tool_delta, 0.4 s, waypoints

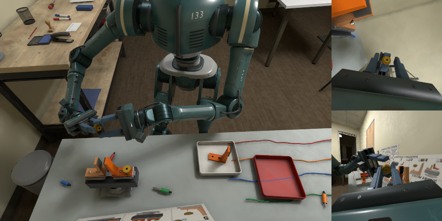R -268 506 373, 78 -34 -52, -61 -24 -75, 23. L -249 500 363, -98 7 -17, -13 -91 40, 42. Base. Camera 1502, -5 76 65, 100 7 0

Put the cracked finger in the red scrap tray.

R500500480500500500477 L507507499501497505509
